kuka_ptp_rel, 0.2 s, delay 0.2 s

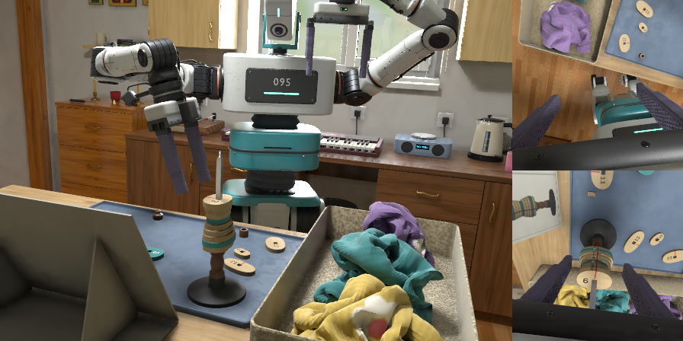R joints 103 45 -95 79 -73 81 -30, 570 -225 240, 13 28 -95, -90 44 0, 85. L joints 127 31 -69 104 -45 115 -90, 281 120 454, 0 0 -100, 0 -100 0, 128. Torso joints 395. Base. Camera 1514 -179 514, -96 8 -25, 7 100 4

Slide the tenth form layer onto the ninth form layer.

R: PTP_REL {A1 -0.54, A2 1.60, A3 -0.15, A4 1.96, A5 -0.43, A6 -0.70, A7 0.20}
